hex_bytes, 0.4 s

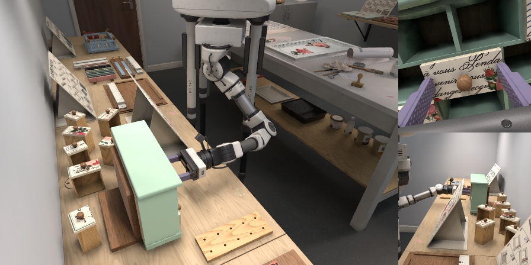R -109 587 660, -90 0 -43, -43 -1 90, 82. Base. Camera 718, 0 55 83, 100 0 0

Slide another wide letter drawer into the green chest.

89F84467279373C81B36E800800800
